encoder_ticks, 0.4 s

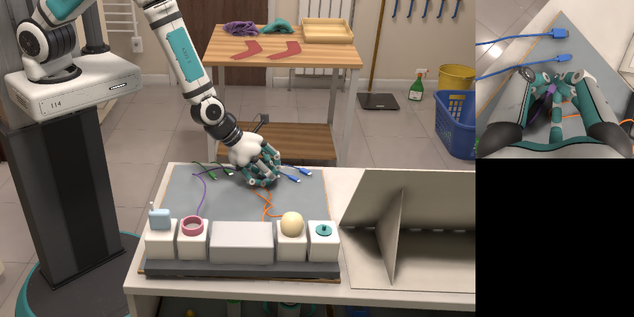R joints -24 44 110 -55 -20 141, 607 319 882, 42 49 -76, 57 -79 -20, 15, tips 0 -16 143, 11 -4 141, 7 10 141, -6 17 144, -15 -10 144. Torso joints 732. Base. Camera 1299 -414 1560, -64 56 -53, 67 75 0
1778,2552,3305,1424,1817,3647,15,0,-16,143,11,-4,141,7,10,141,-6,17,144,-15,-10,144,732,0,0,2048

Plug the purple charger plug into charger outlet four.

1778,2552,3305,1424,1817,3647,0,0,-12,142,8,-3,140,4,6,139,-4,6,139,-7,-1,139,732,0,0,2048
